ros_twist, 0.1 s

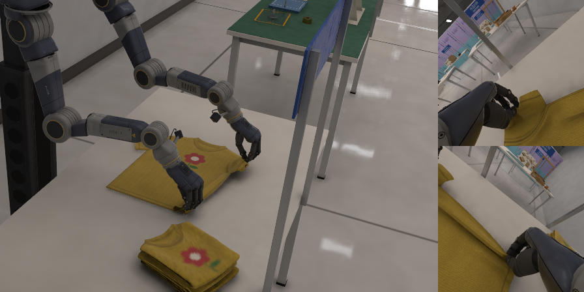R 611 -177 27, 4 0 -100, 100 0 4, 0, tips 15 43 122, 17 57 125, 4 55 124, -12 52 122, -27 53 109. L 677 122 51, 5 0 -100, -100 0 -5, 0, tips 18 -48 120, 30 -54 124, 5 -53 123, -12 -51 122, -28 -53 109. Base. Camera 1145 -1488 1051, -29 82 -50, 91 39 11

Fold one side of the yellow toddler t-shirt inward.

right_twist: {linear: {x: -0.028, y: -0.003, z: 0.034}, angular: {x: -0.05, y: -0.22, z: 0.00}}
right_gripper: {position: 0.000}
right_thumb: {thumb_x: 0.000, thumb_y: 0.000, thumb_z: 0.000}
right_index: {index_x: 0.000, index_y: 0.000, index_z: 0.000}
right_middle: {middle_x: 0.000, middle_y: 0.000, middle_z: 0.000}
right_ring: {ring_x: 0.000, ring_y: 0.000, ring_z: 0.000}
right_little: {little_x: 0.000, little_y: 0.000, little_z: 0.000}
left_twist: {linear: {x: -0.090, y: -0.002, z: 0.077}, angular: {x: -0.03, y: -0.18, z: 0.00}}
left_gripper: {position: 0.000}
left_thumb: {thumb_x: 0.000, thumb_y: 0.000, thumb_z: 0.000}
left_index: {index_x: 0.000, index_y: 0.000, index_z: 0.000}
left_middle: {middle_x: 0.000, middle_y: 0.000, middle_z: 0.000}
left_ring: {ring_x: 0.000, ring_y: 0.000, ring_z: 0.000}
left_little: {little_x: 0.000, little_y: 0.000, little_z: 0.000}
cmd_vel: {linear: {x: 0.000, y: 0.000}, angular: {z: 0.00}}
